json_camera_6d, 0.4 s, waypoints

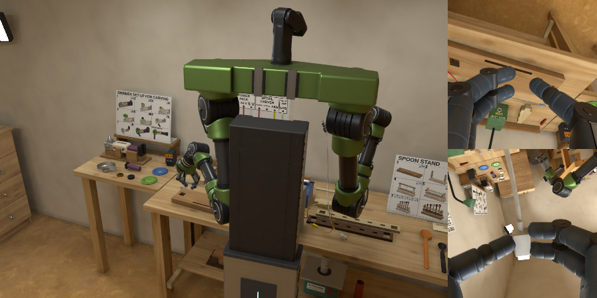R 417 -96 1711, -89 19 42, -37 25 -89, 12, tips 0 -15 127, 12 14 130, -12 14 130. L -161 166 1898, 7 74 67, -98 -9 20, 15, tips 0 17 145, 12 -16 146, -12 -16 146. Base. Camera 2030, 0 -91 -42
{"right": {"position": [0.417, -0.096, 1.711], "rotation": [0.278, 0.949, 0.149, -0.371, 0.250, -0.894], "gripper": 0.012, "thumb": [0.000, -0.015, 0.127], "index": [0.012, 0.014, 0.130], "middle": [-0.012, 0.014, 0.130]}, "left": {"position": [-0.161, 0.166, 1.898], "rotation": [-0.203, 0.672, -0.712, -0.976, -0.085, 0.198], "gripper": 0.015, "thumb": [0.000, 0.017, 0.145], "index": [0.012, -0.016, 0.146], "middle": [-0.012, -0.016, 0.146]}, "base": [0.000, 0.000, 0.000]}

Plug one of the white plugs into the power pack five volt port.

{"right": {"position": [0.427, -0.108, 1.703], "rotation": [0.245, 0.952, 0.182, -0.374, 0.266, -0.888], "gripper": 0.000, "thumb": [0.000, -0.008, 0.124], "index": [0.012, 0.006, 0.126], "middle": [-0.012, 0.007, 0.127]}, "left": {"position": [-0.161, 0.166, 1.897], "rotation": [-0.203, 0.671, -0.713, -0.976, -0.085, 0.198], "gripper": 0.016, "thumb": [0.000, 0.017, 0.145], "index": [0.012, -0.016, 0.146], "middle": [-0.012, -0.016, 0.146]}, "base": [0.000, 0.000, 0.000]}
